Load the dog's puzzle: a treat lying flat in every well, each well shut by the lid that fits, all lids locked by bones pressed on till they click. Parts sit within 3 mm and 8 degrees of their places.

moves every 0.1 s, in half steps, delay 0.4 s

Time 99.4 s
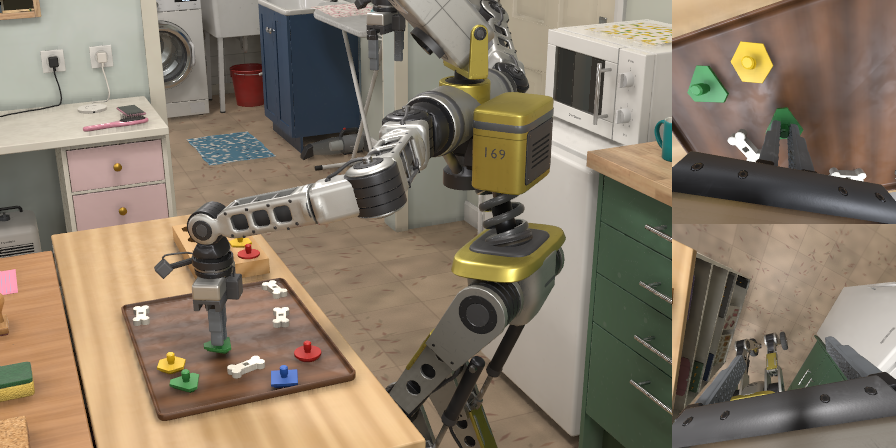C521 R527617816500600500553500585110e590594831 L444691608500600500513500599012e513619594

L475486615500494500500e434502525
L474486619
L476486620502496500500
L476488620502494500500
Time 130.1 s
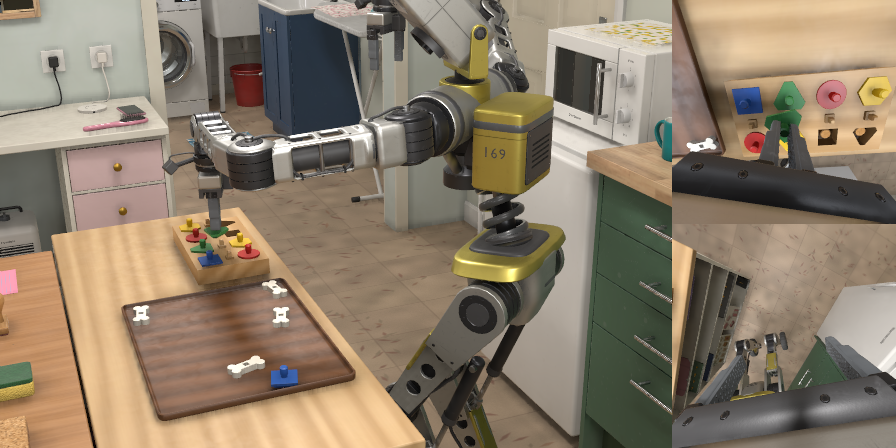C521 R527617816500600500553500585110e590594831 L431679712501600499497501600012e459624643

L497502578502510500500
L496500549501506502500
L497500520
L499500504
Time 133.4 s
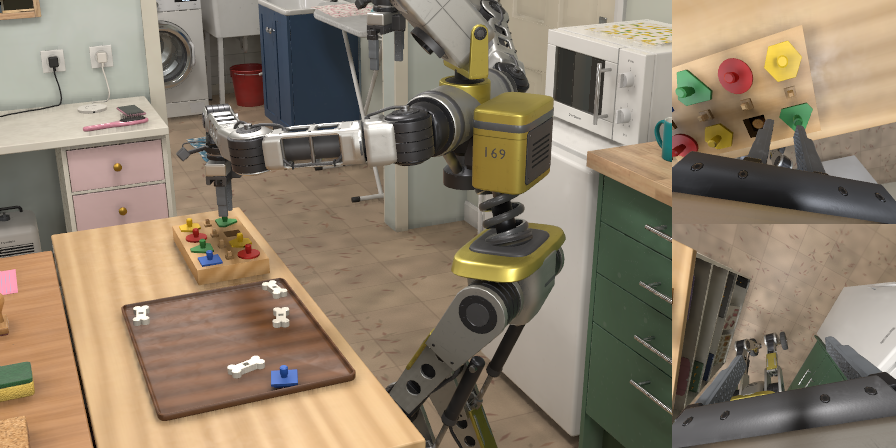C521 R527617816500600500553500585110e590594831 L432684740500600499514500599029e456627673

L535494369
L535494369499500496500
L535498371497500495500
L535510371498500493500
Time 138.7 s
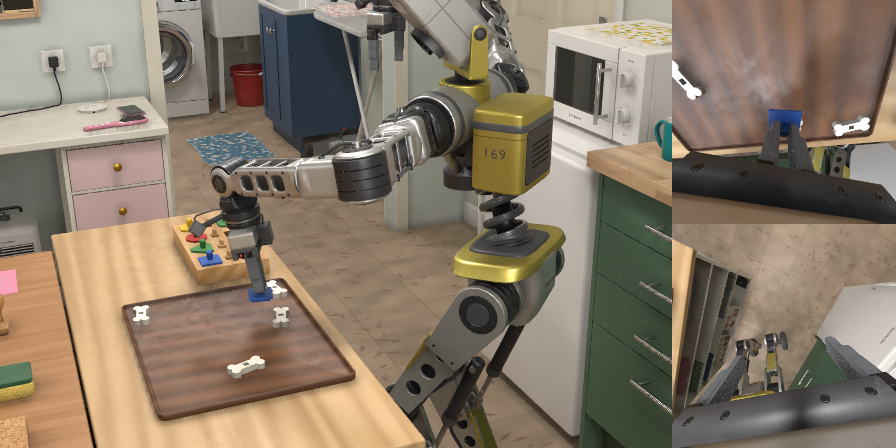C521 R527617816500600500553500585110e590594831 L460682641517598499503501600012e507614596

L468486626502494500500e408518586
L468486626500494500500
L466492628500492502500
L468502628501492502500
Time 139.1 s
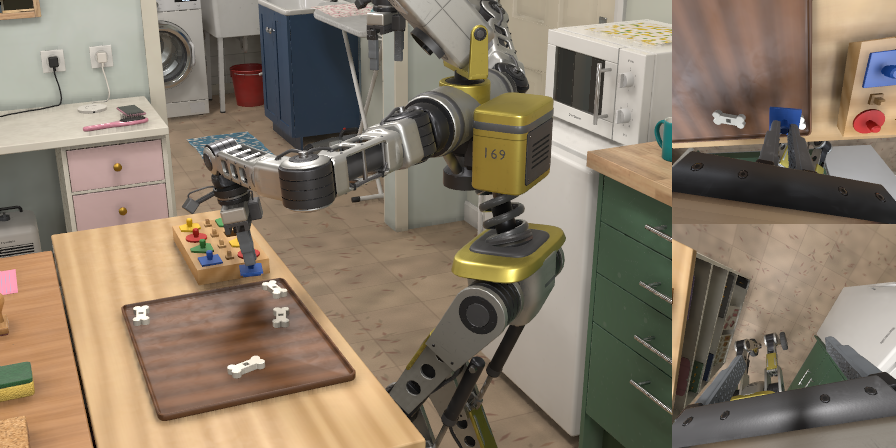C521 R527617816500600500553500585110e590594831 L453681669518598500498501600012e485621607

L468508628502494500500
L469510624502494500500
L471508616501494502500
L475506599501494502500
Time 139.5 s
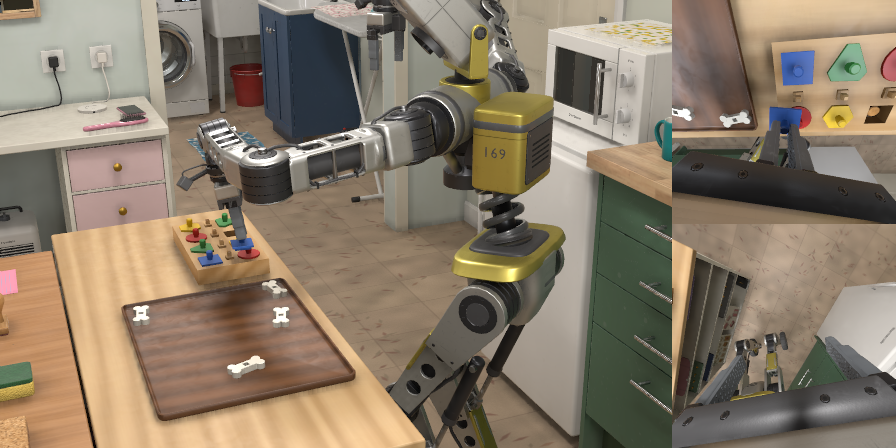C521 R527617816500600500553500585110e590594831 L445679697518598500493501600012e467625628

L479506577
L486502548502498500500
L493500519
hold
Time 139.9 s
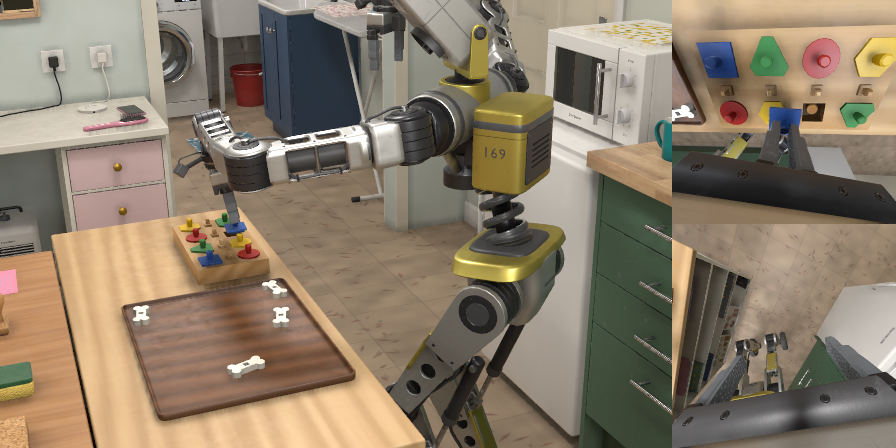C521 R527617816500600500553500585110e590594831 L439680723518598501488501599012e457628653

hold
hold
L500522500
L500540500
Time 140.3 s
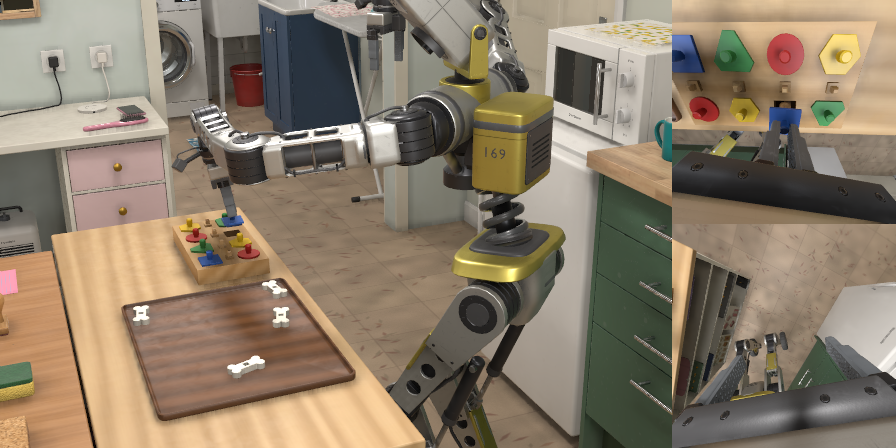C521 R527617816500600500553500585110e590594831 L437680732518598502487500599012e456628664

L500538498
L498524500
L500520500
L500524500
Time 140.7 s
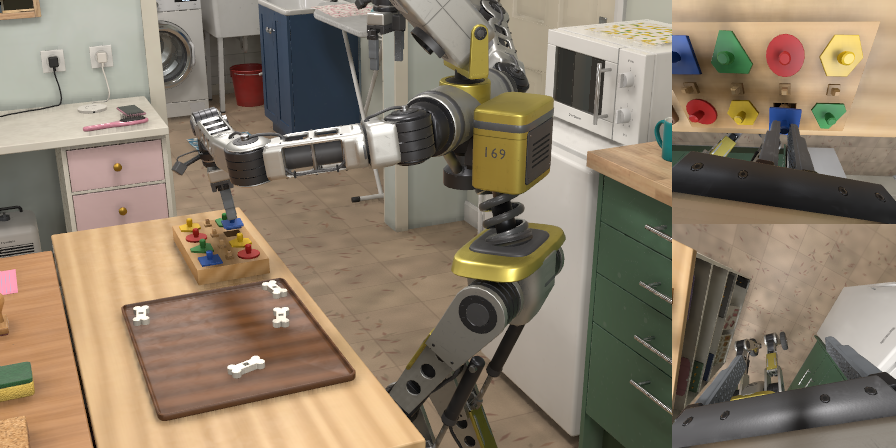C521 R527617816500600500553500585110e590594831 L437684732518598502487500599012e456629664

L504520501498500500500
hold
hold
L502508500498498508500
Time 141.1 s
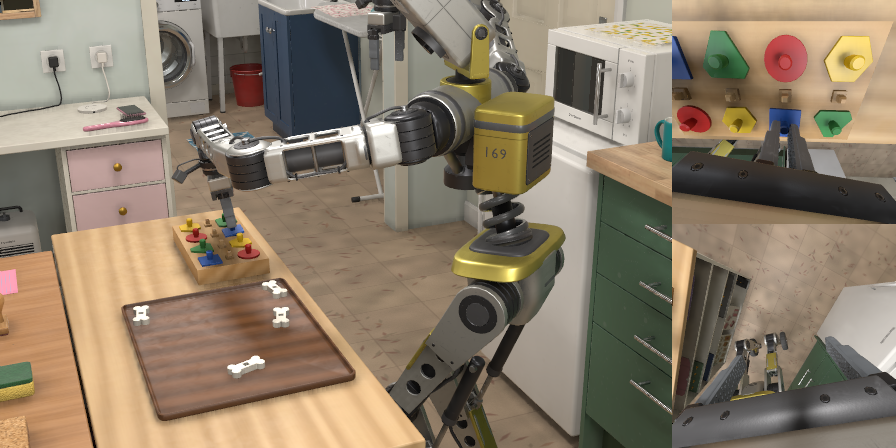C521 R527617816500600500553500585110e590594831 L436687731517599503486499599012e456631664

L500498500498494516500
L500494500498494518500
L500494500498494518500
hold
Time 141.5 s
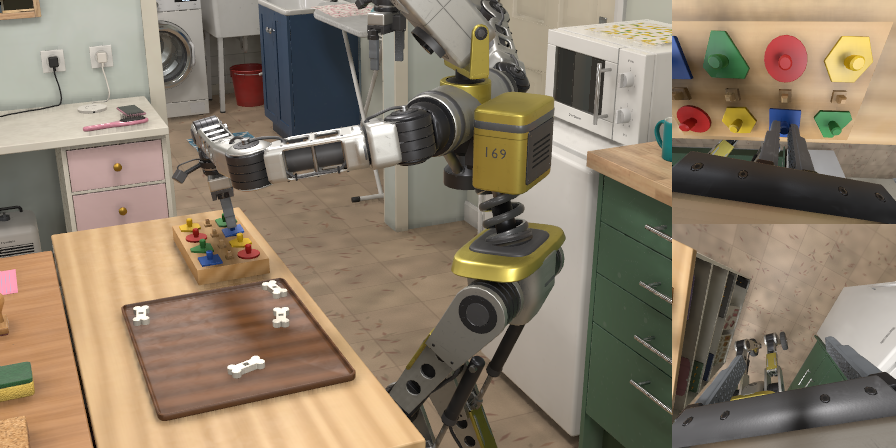C521 R527617816500600500553500585110e590594831 L436687731517599503486500599012e456631664

L500498500
hold
hold
L500500500
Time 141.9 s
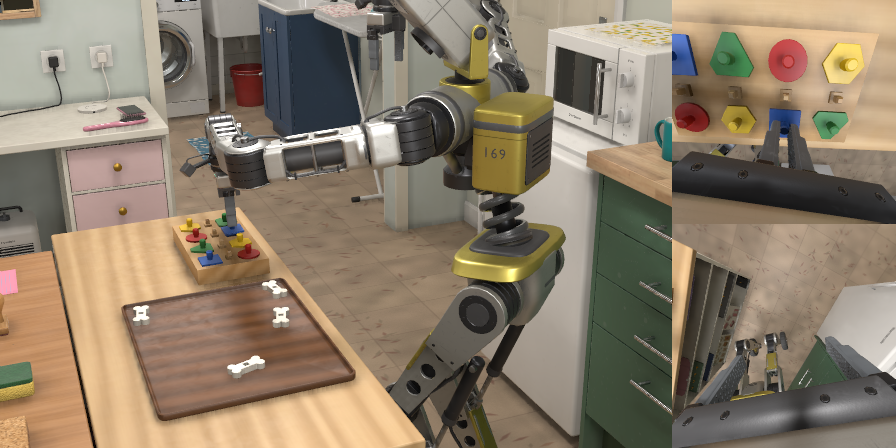C521 R527617816500600500553500585110e590594831 L437686731503600501482499598012e456630662

L498502500
L498506500
L500510500
L500510500
L500506500
hold
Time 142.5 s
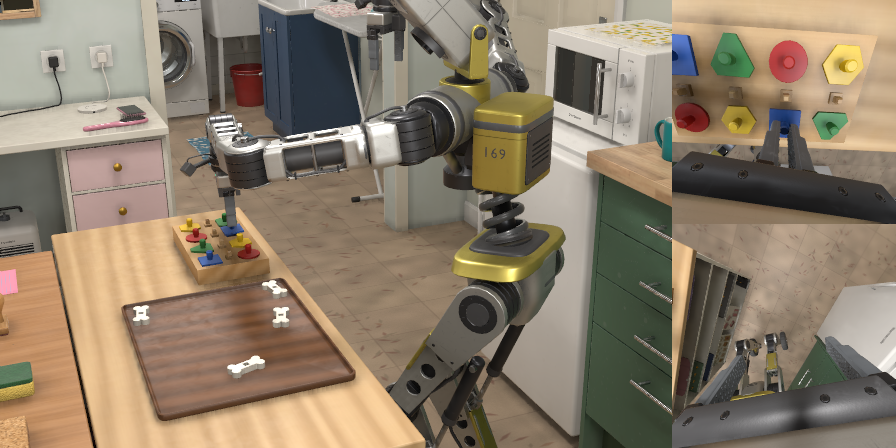C521 R527617816500600500553500585110e590594831 L436686731503600501482499598012e456630662

hold
L500504500500500500519
hold
hold
hold
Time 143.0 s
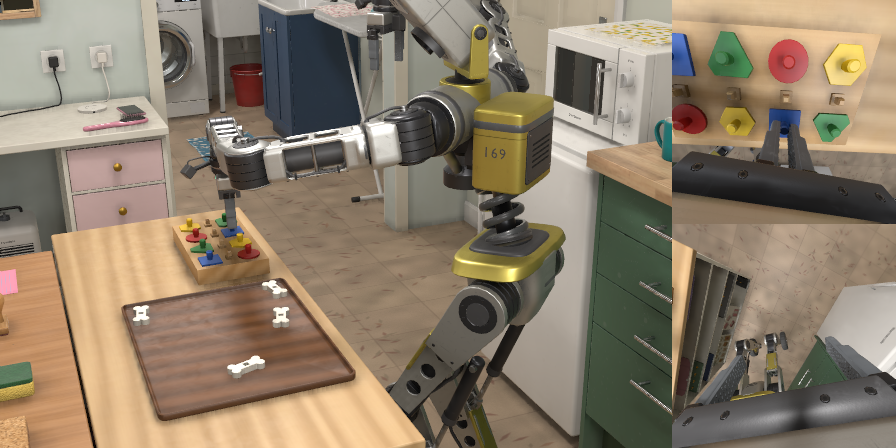C521 R527617816500600500553500585110e590594831 L436687731503600501482499598012e456630662

L500492498
L500478498e498484500
L505474489500506500500
L515486467498520501500
L528494439498536501500
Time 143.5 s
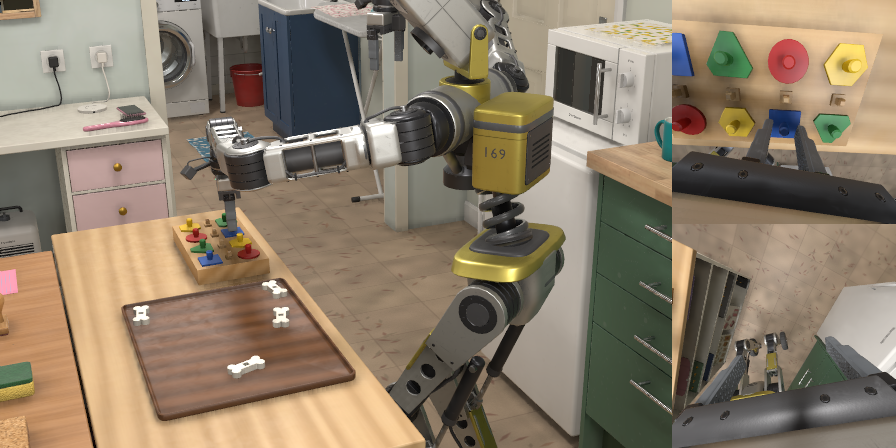C521 R527617816500600500553500585110e590594831 L436688731503600501482499598031e456630662

L538492413500548500500
L547490394500558500500
L554492384500566500500
L555498380500568500500
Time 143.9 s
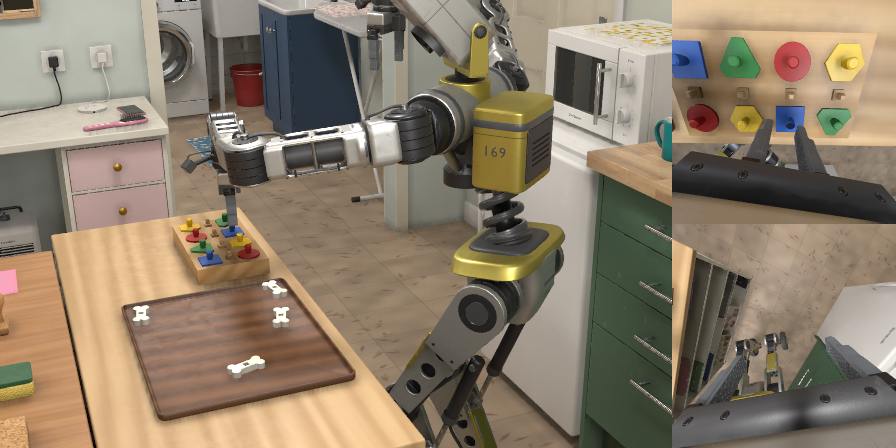C521 R527617816500600500553500585110e590594831 L438684728502600500488500599031e456628658

L555502380500568500500
L554512384500568500500
L551526389500564500500
L543540404500554500500
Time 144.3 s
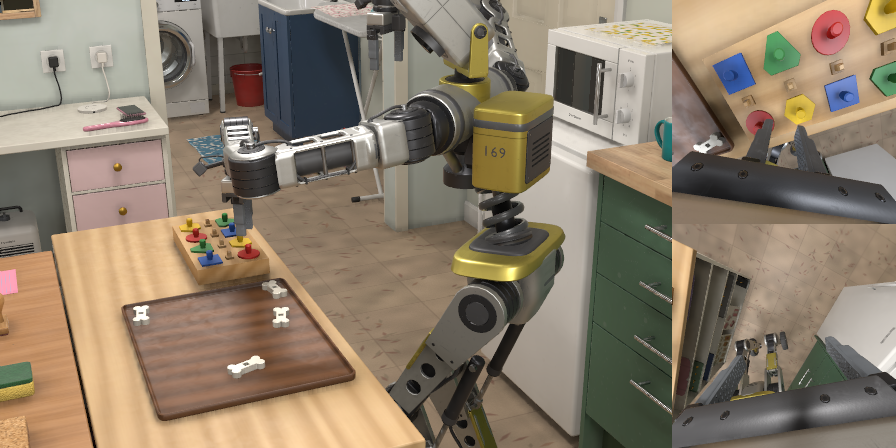C521 R527617816500600500553500585110e590594831 L447682706501600500530500595031e462626636

L533548426500542500500
L522540454498528500500
L509520480
hold
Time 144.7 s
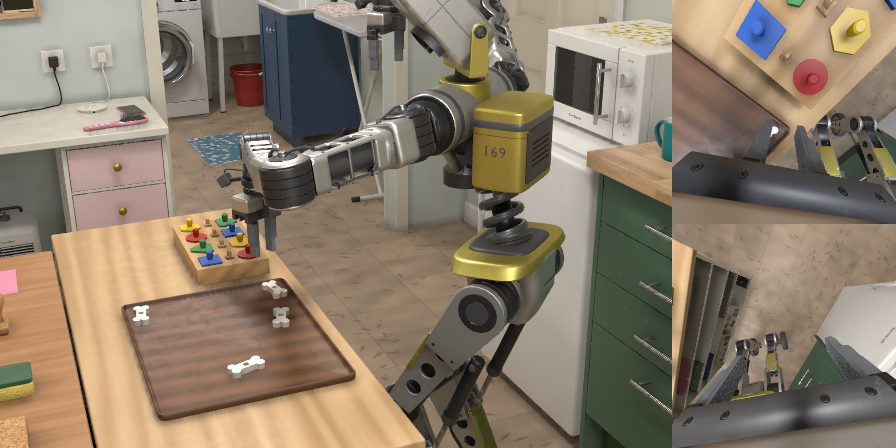C521 R527617816500600500553500585110e590594831 L459685681500600500572500569031e479622612

hold
L494502499
L490508498502500500500
L494514499
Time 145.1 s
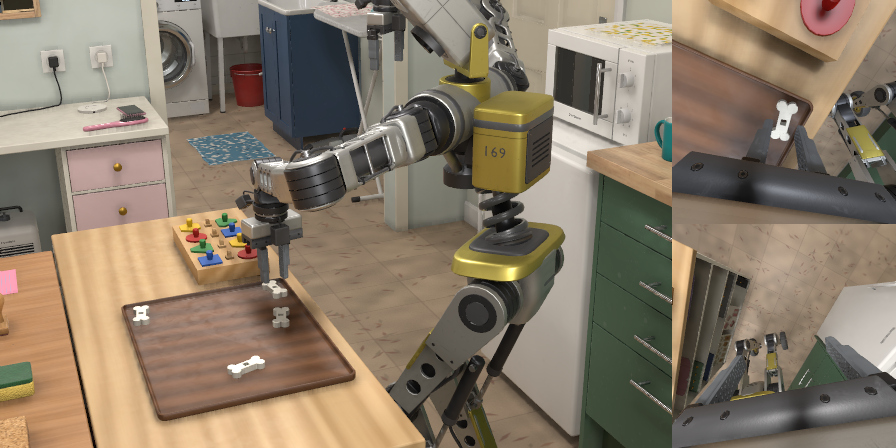C521 R527617816500600500553500585110e590594831 L464693670500600500586501552031e489620605

L499518498500500500500
L500516500
L500512500
L500506500
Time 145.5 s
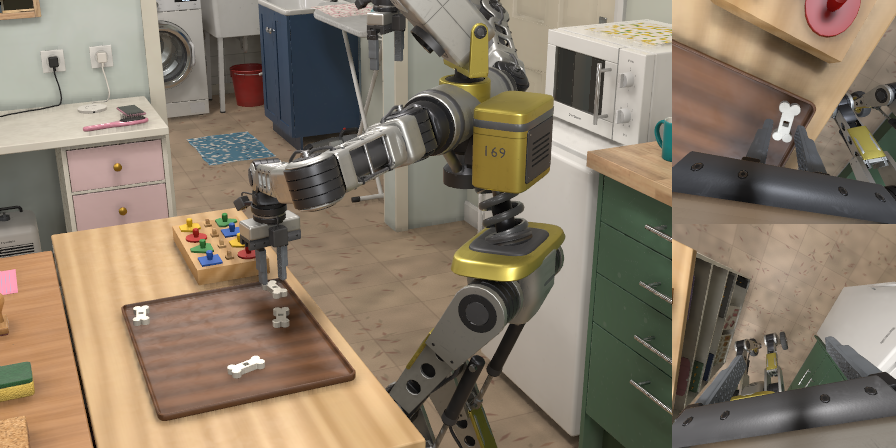C521 R527617816500600500553500585110e590594831 L463693670500600500585500552031e488620605

hold
hold
L500502500
L500506500
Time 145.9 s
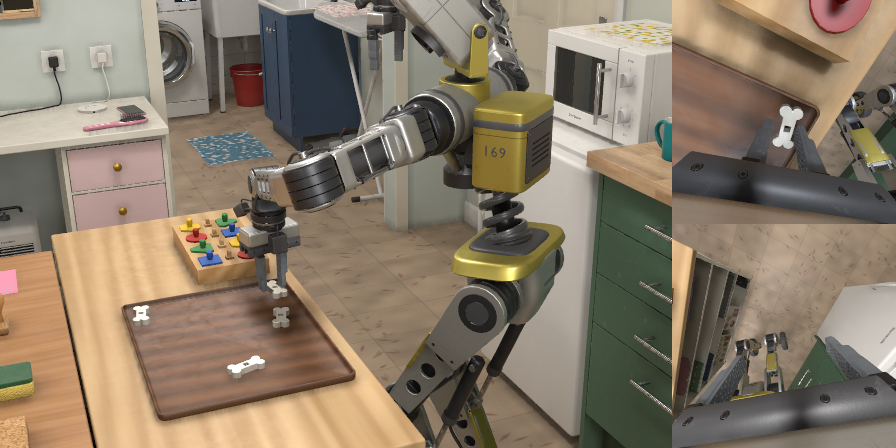C521 R527617816500600500553500585110e590594831 L463697669500600500586500552031e488621605

L500512500
hold
hold
L500500500
hold
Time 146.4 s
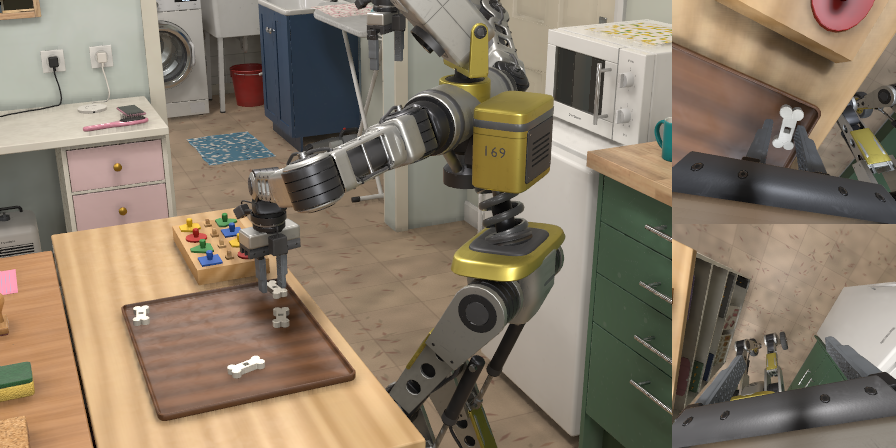C521 R527617816500600500553500585110e590594831 L463698669500600500585500552031e488621605

L500500500500500500469
hold
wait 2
L500496500
L500472500
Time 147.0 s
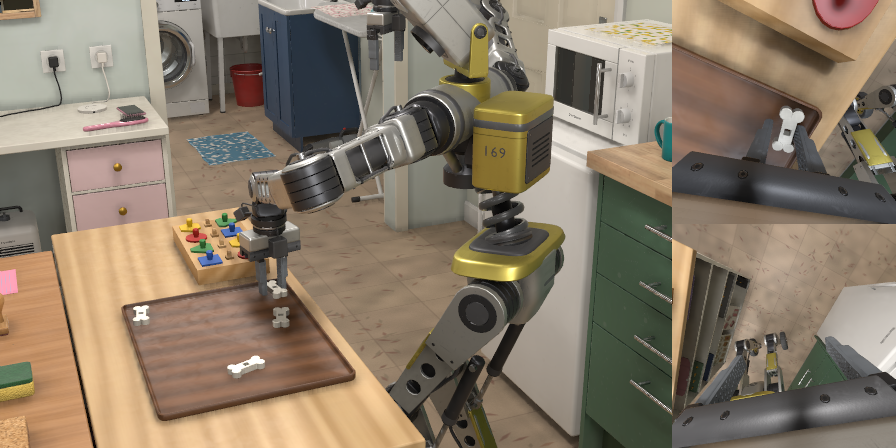C521 R527617816500600500553500585110e590594831 L463699669500600500585500552031e487621605

L498448501500498500500
L491450510500486500500
L483464520500470498500
L469472533500452498500
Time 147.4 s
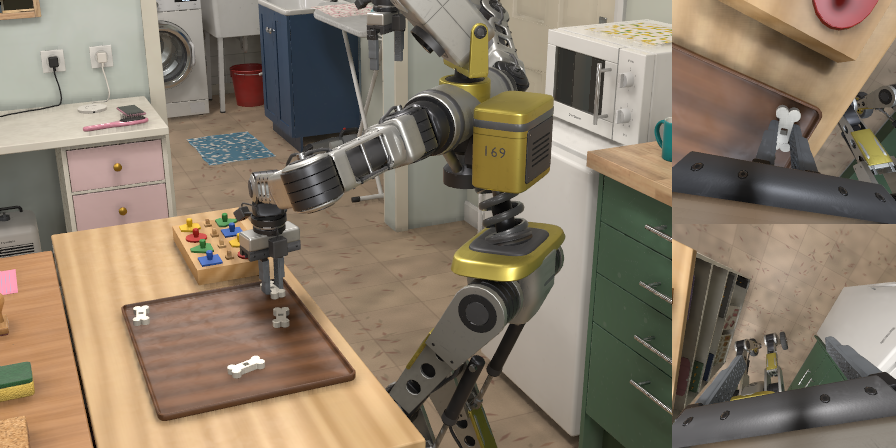C521 R527617816500600500553500585110e590594831 L463699669500600500585500552017e487621605

L461472542500438500500
L457472549500428500500
L454478550500424500500
L452488552500422500500e450506551
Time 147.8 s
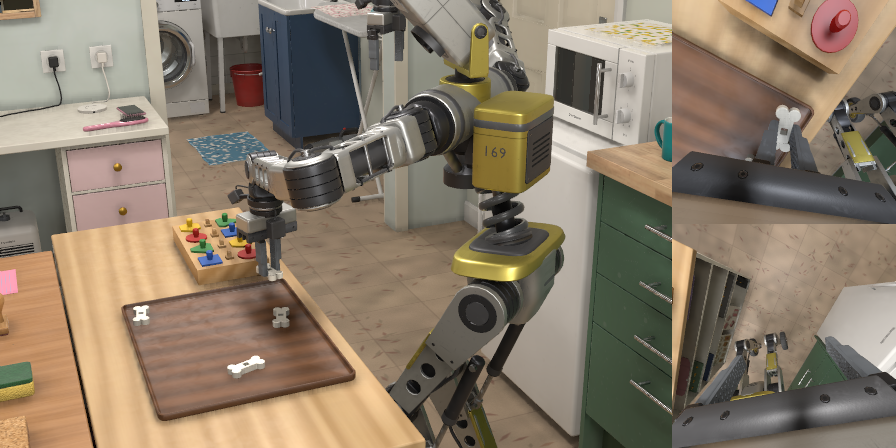C521 R527617816500600500553500585110e590594831 L461689672500600500579500561017e487620606

L452498552500422502500e454504552
L454502550500426502500e461508550
L460506546500432500500e465506549
L468506535500444500500e473504541
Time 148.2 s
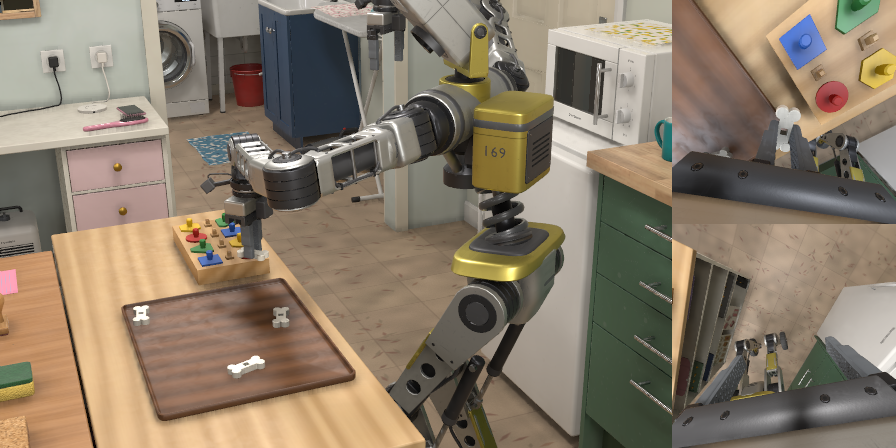C521 R527617816500600500553500585110e590594831 L452683682500600500538500592017e477623614

L477504525500460502500
L488502514500480500500
L497500505502494500500
hold
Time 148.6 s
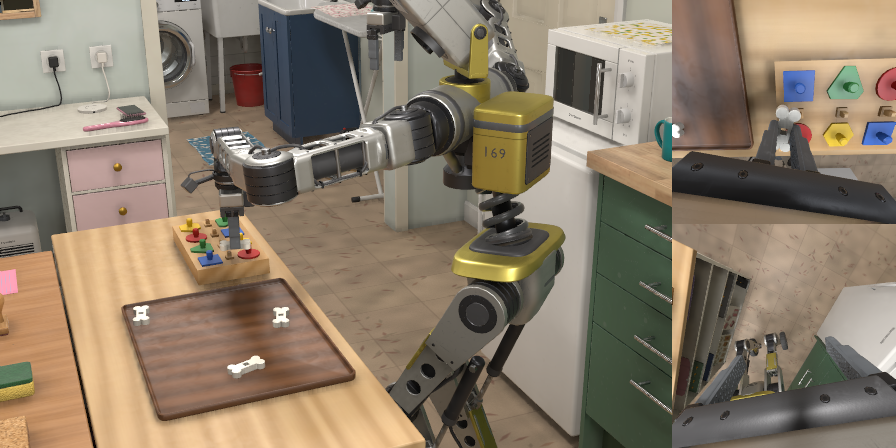C521 R527617816500600500553500585110e590594831 L442683693500600500484500599017e468624626

hold
L500512498
L500522498498500500500
L500524498
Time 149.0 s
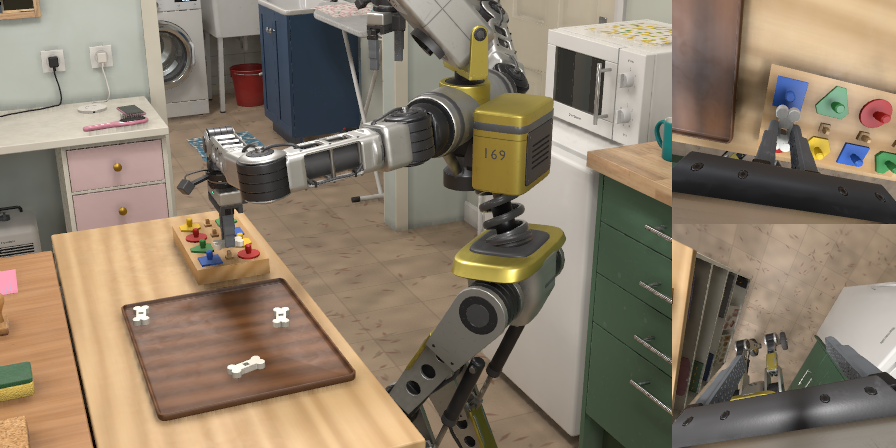C521 R527617816500600500553500585110e589594831 L439684696500600500465500594017e466625629

L500520500
L500516500
L500514500
hold
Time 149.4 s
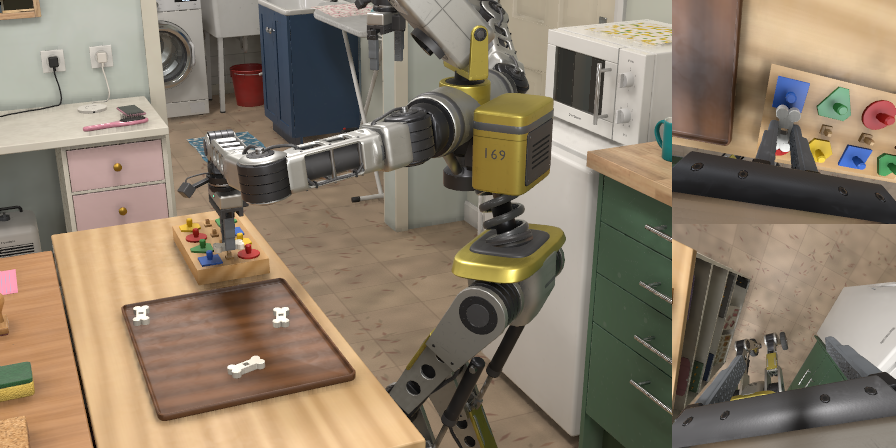C521 R527617816500600500553500585110e589594831 L439686696500600500465500594017e466626629

hold
hold
L500500500
hold
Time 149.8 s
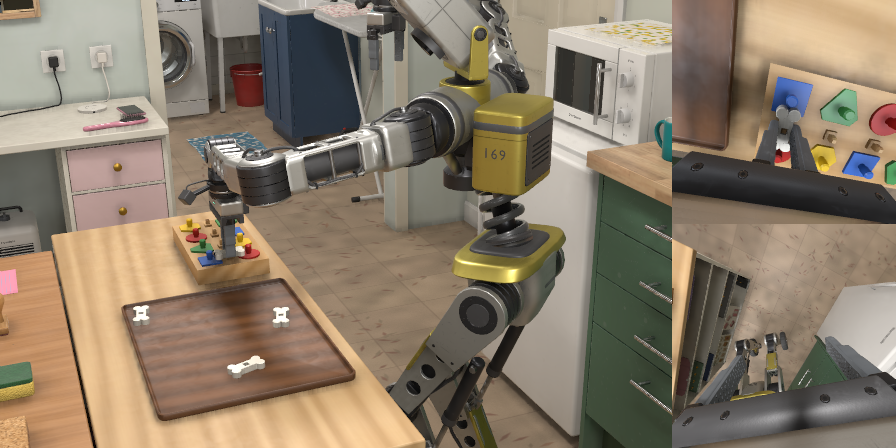C521 R527617816500600500553500585110e589594831 L439689696500600499465500594017e466627630

hold
hold
L498500500500500500514
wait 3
L502492500
L502474500
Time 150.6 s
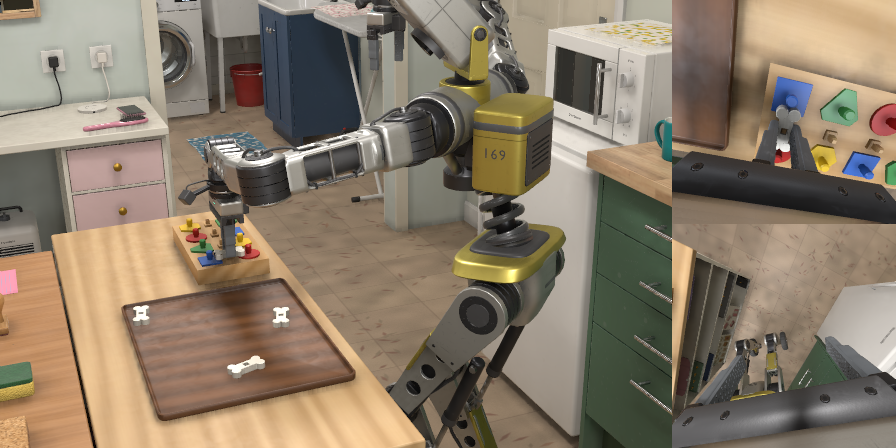C521 R527617816500600500553500585110e589594831 L439689696500600499465501594017e465627630

L496466493502494500500
L485480478500482500500
L472492462500470500500
L460494445500456500500
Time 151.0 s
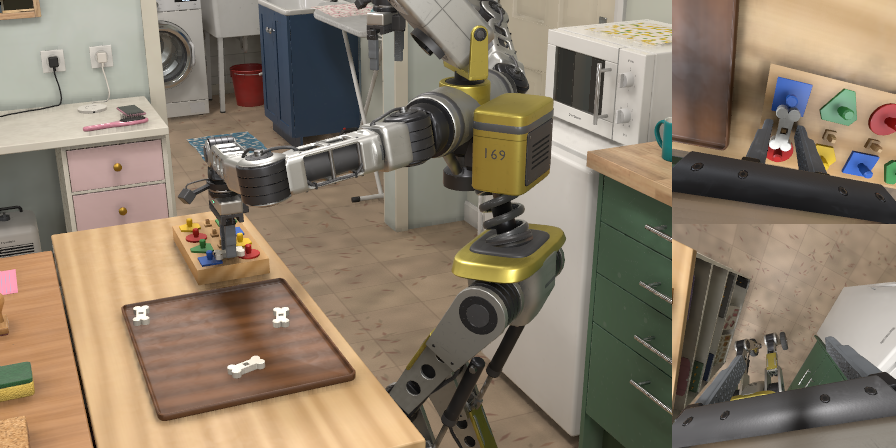C521 R527617816500600500553500585110e589594831 L439688696500600499465501594031e466627630

L452492430500444500500
L446492420500438500500
L442498417500436500500
L440512417500436500500
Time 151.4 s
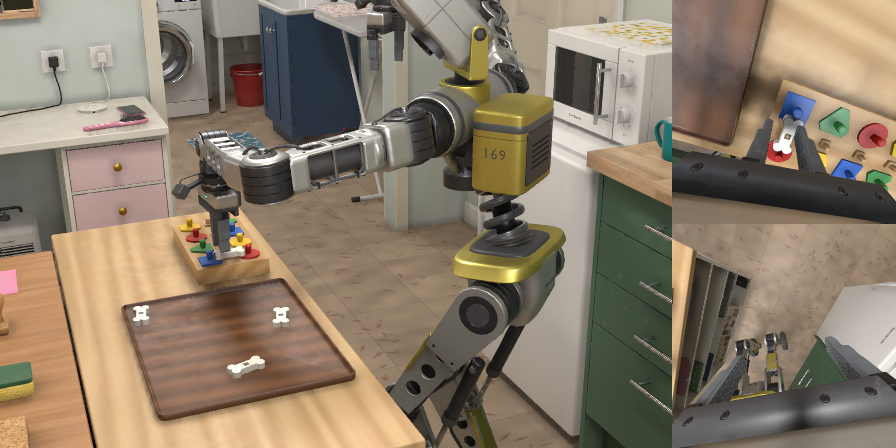C521 R527617816500600500553500585110e589594831 L436684692500600500454500589031e467625627

L441524415500436500500
L441532415500434500500
L442532417500436502500
L445528422498440501500
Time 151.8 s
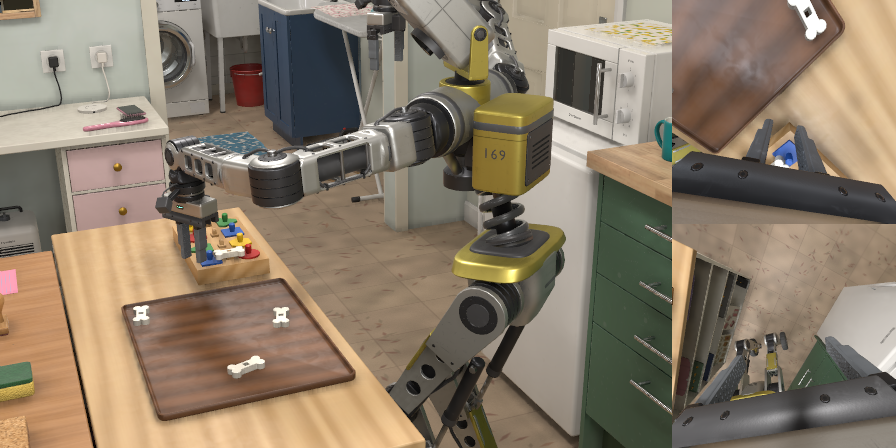C521 R527617816500600500553500585110e589594831 L424683675500600500420500560031e471624621

L451522432498446501500
L463516450500458500500
L475510467500472500500e491496512
L487506484e494492507
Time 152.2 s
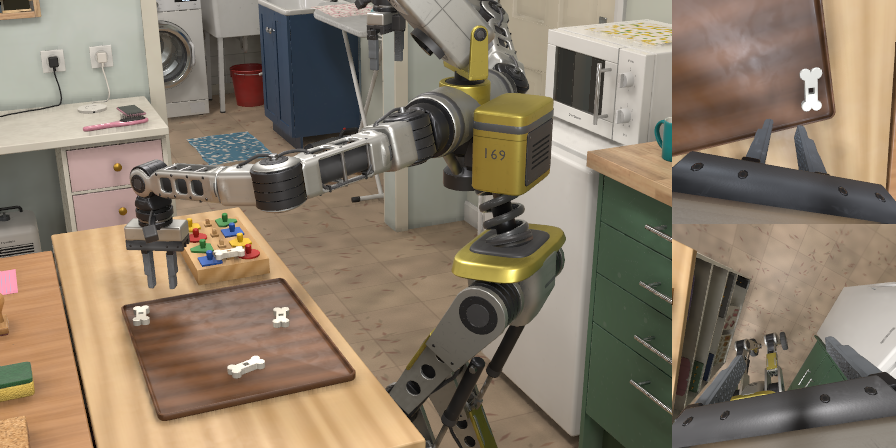C521 R527617816500600500553500585110e589594831 L410689654500600500400500509031e472626619

L495500497500498502500e498498501
L500500500
hold
L502506500
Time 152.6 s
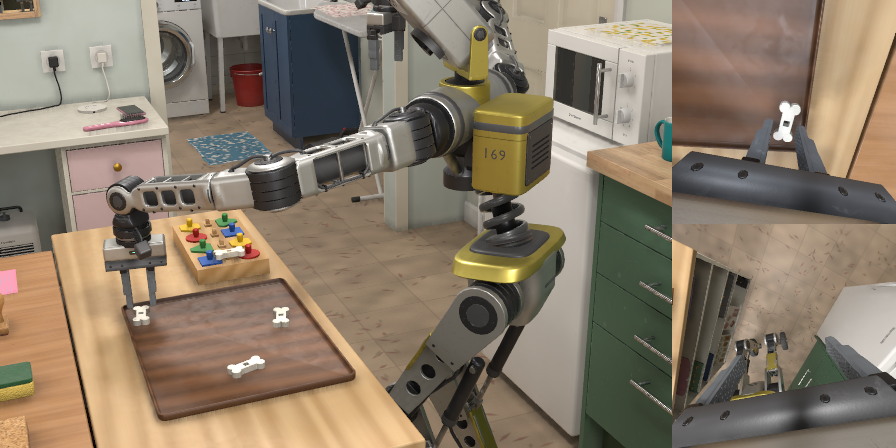C521 R527617816500600500553500585110e589594831 L403693645501600500402501482031e470626622

L503516503
L505522505
L503520505
L500514500
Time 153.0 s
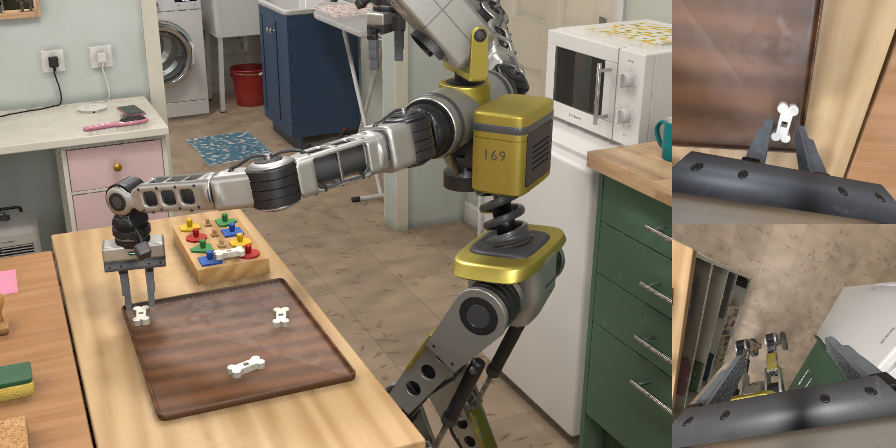C521 R527617816500600500553500585110e589595831 L402693644500600500402500480031e470626622

L499512498
L500512500
hold
L500502500
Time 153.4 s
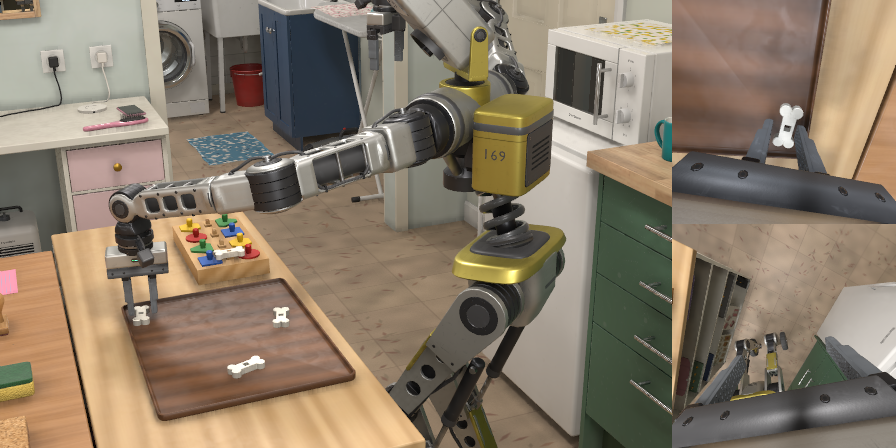C521 R527617816500600500553500585110e589595831 L403697645500600500402500481031e470627623

hold
hold
L500500500500500500469
hold
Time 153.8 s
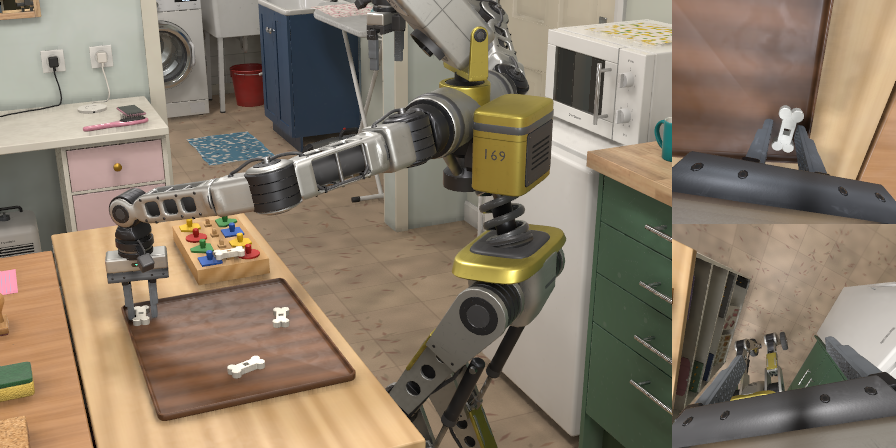C521 R527617816500600500553500585110e589595831 L403699645500600500402500481031e470628623

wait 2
L500490500
L500464500
L504450507500504500500
L514462526500516500500
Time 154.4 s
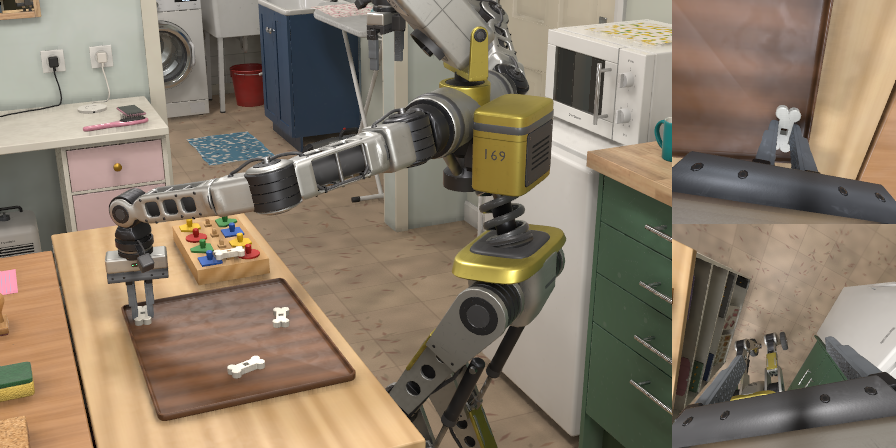C521 R527617816500600500553500585110e589595831 L403699645500600500402500481017e470628623

L522480551500530500500
L530482576500544500500
L541476593500554500500
L546464602500562500500
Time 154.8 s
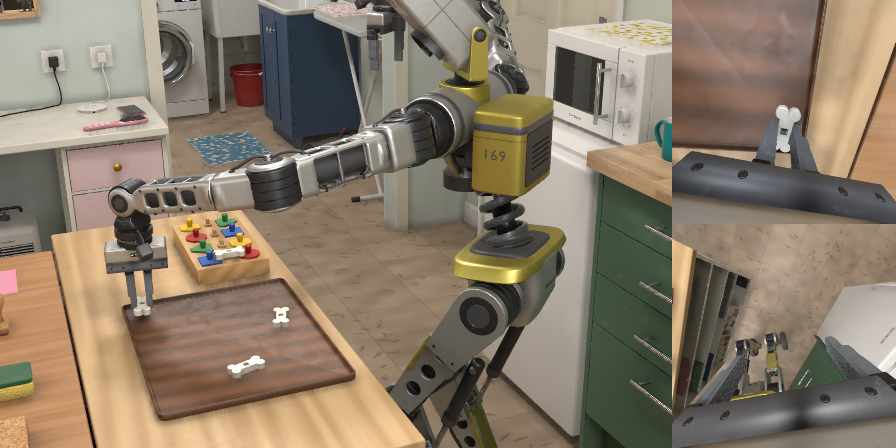C521 R527617816500600500553500585110e589595831 L403692645500600500402500482017e471626622

L547460607500564498500
L549472609500566498500
L549488609500566498500
L547500609500566500500
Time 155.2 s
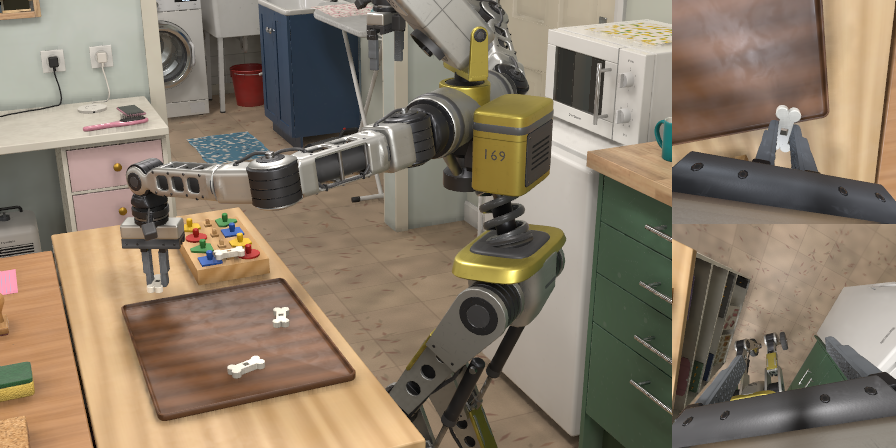C521 R527617816500600500553500585110e589595831 L410688660499600500401500513017e471625622

L547506607500564500500e472502553
L546510602500560500500e473500557
L539510590500552500500
L530510569500542498500
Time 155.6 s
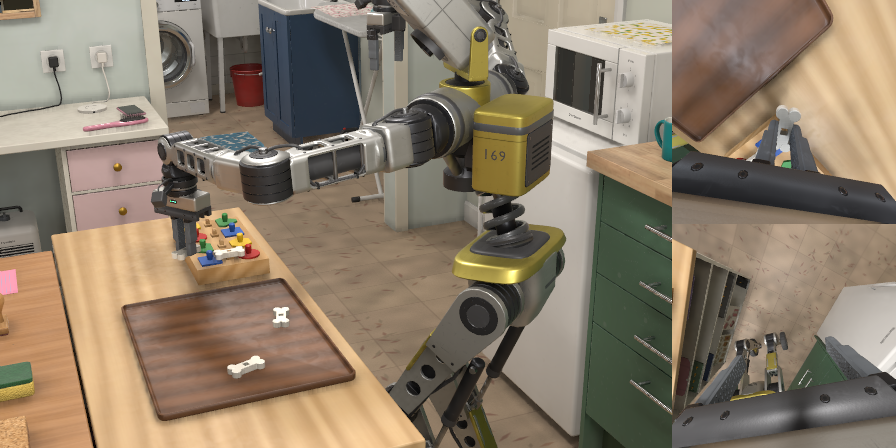C521 R527617816500600500553500585110e589595831 L419682681500600500416500554017e466625628

L520506544500528498500
L509502521502512500500
hold
hold
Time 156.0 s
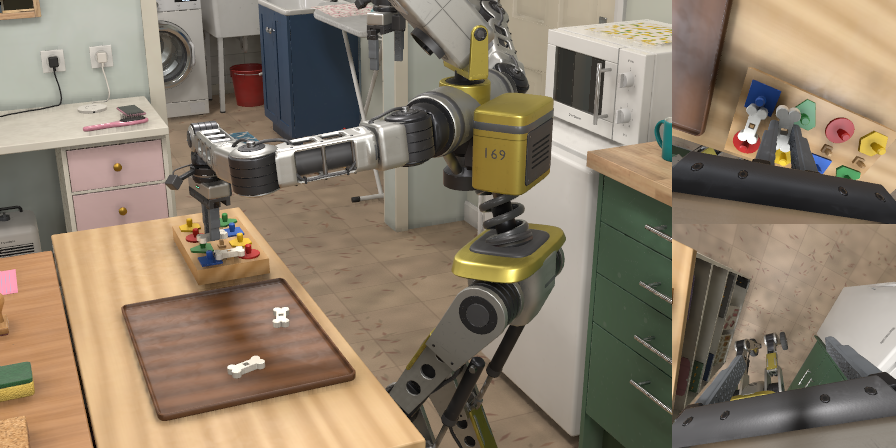C521 R527617816500600500553500585110e589594831 L430683706499600499453500588017e460626641

L500510500
L500520500
L500522500
L500520500
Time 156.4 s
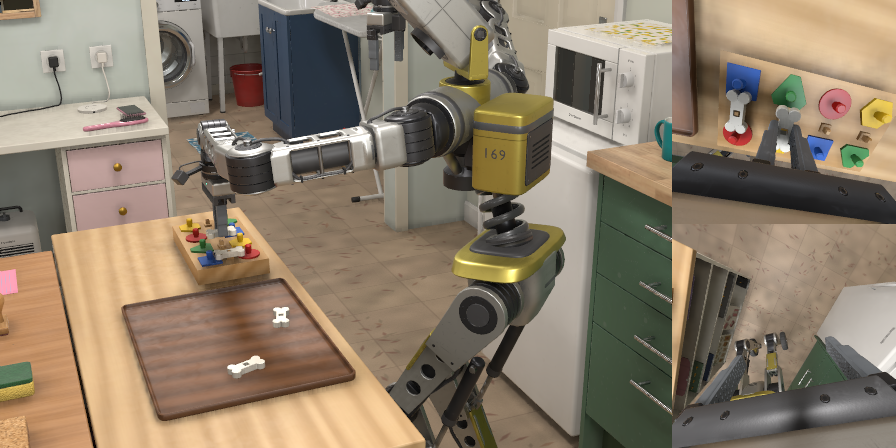C521 R527617816500600500553500585110e589594831 L433684712500600500465500594017e459626645

L500518500
L500514500
L500508500
hold
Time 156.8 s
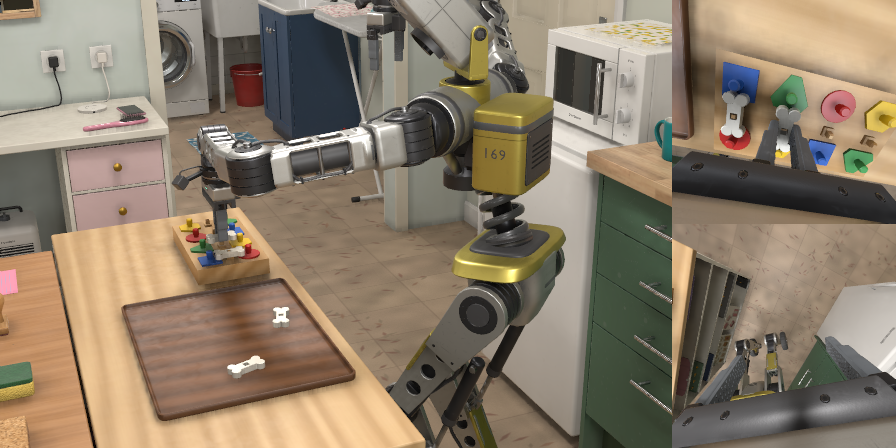C521 R527617816500600500553500585110e589594831 L433687712500600500465500594017e459628645

hold
L500500500
hold
hold
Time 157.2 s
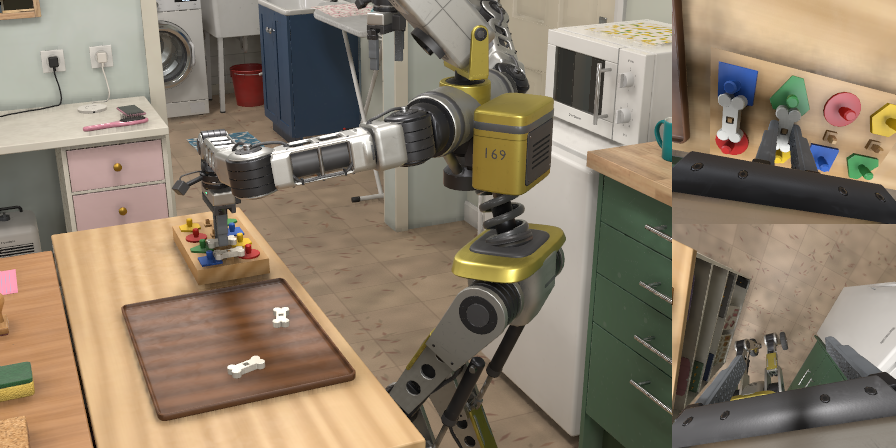C521 R527617816500600500553500585110e589594831 L433689712500600500465500593017e459629645

hold
L500500500500500500515
L500500500500500500514
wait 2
L500492500
L500474500
L504464493500496500500
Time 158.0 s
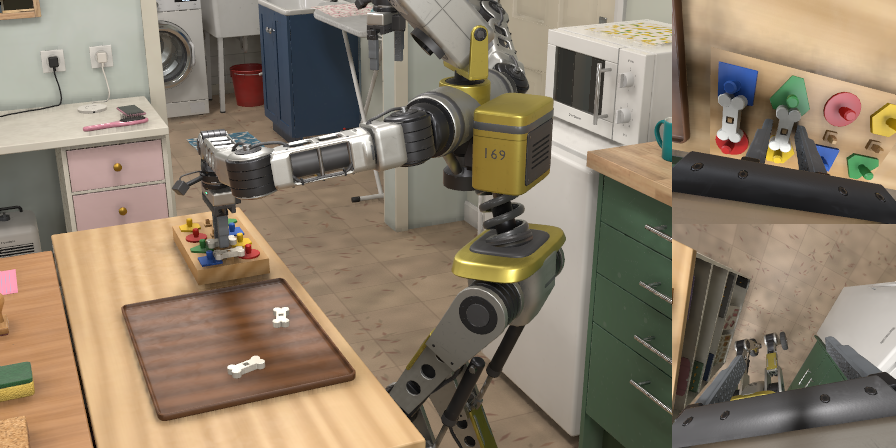C521 R527617816500600500553500585110e590594831 L433689712500600500465500594031e459629645

L514476470500486500500
L528492445500474500500
L541494420500460500500
L550490401500450498500
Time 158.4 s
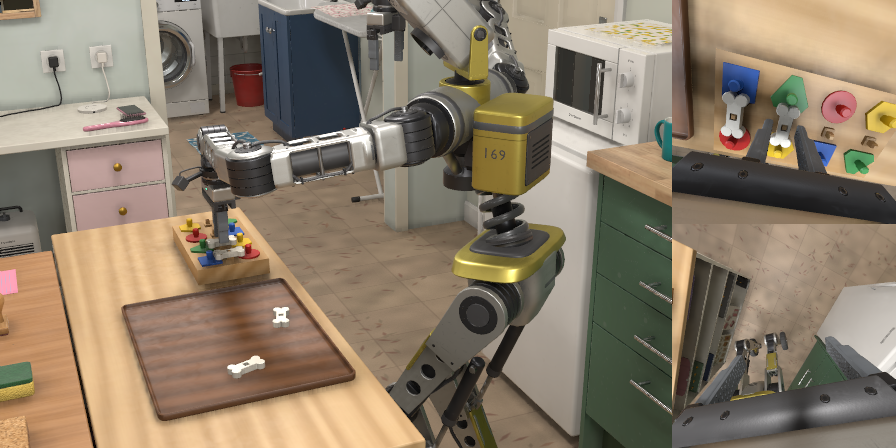C521 R527617816500600500553500585110e589594831 L433686712500600500464500593031e459628645

L555490388500446498500
L558500383500442500500
L559520381498440500500
L559532381499440498500
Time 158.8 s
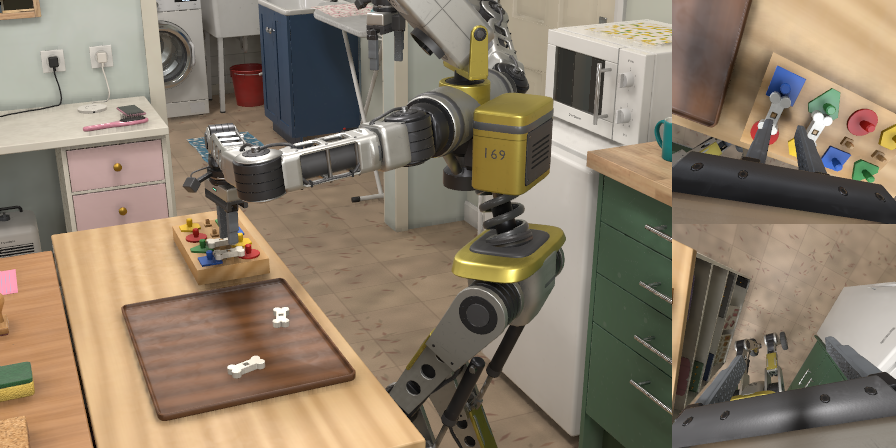C521 R527617816500600500553500585110e589594831 L440683698499600500443500582031e464626633

L559530381500442498500
L558524385500442500500e617470435
L556524390500446500500
L549522405500452498500
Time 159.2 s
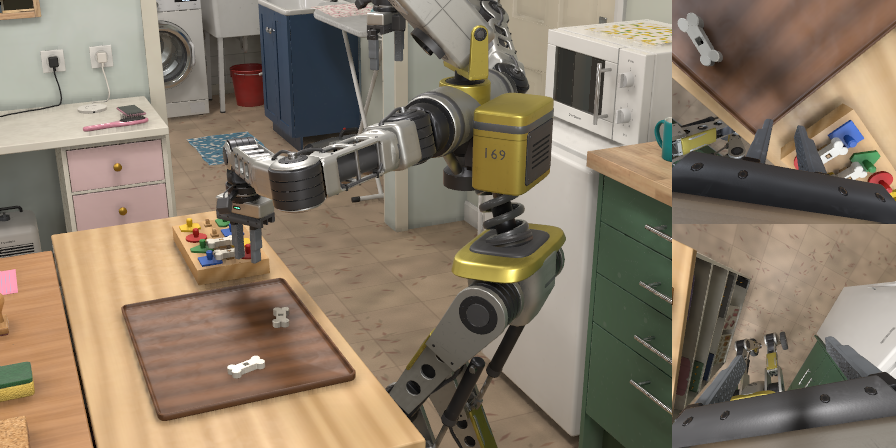C521 R527617816500600500553500585110e589594831 L452685673500600500414500550031e481623611

L539518425499462498500
L525512451498474500500
L510506476
hold
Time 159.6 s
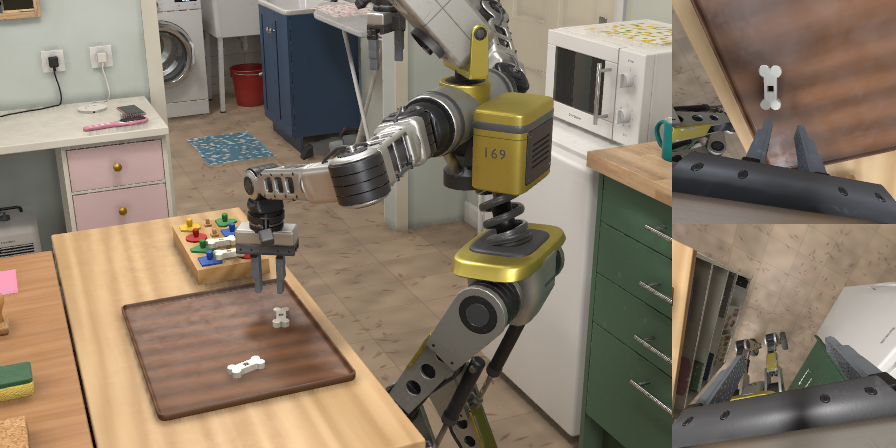C521 R527617816500600500553500585110e590594831 L465691648500600500401500510031e507616596

L500500500
hold
L500506500
L498522500
